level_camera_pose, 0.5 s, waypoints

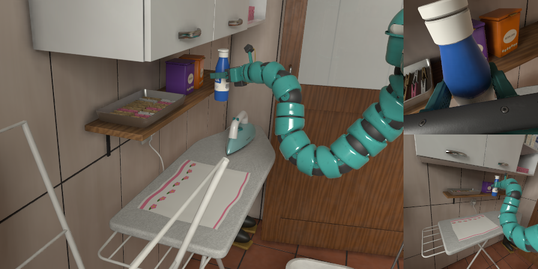R 76 312 1475, -74 21 64, 65 0 76, 54. Camera 1567, 1 35 94, 100 -4 0
R519578619426521564565500576054

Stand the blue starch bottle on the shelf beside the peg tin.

R495576616415521548549500587044
